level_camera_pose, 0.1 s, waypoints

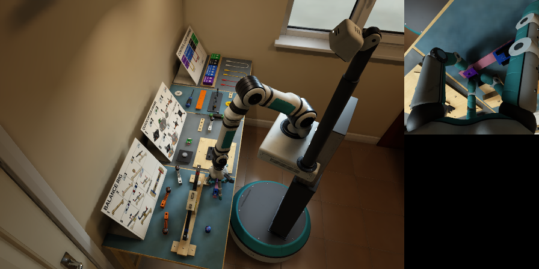R 100 1371 833, 0 100 0, -98 0 20, 36, tips 0 -24 133, 110 -35 132, 16 22 133, -15 21 133, -111 -36 131. Base. Camera 1378, 1 76 65, 100 -1 0
R525843458500600500402500520036t500500500i500500500m500500500r500500500l500500500 B500500500

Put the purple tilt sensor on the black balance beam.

R525843459500600500402500520025t500505500i503499497m496494500r504495500l499499498
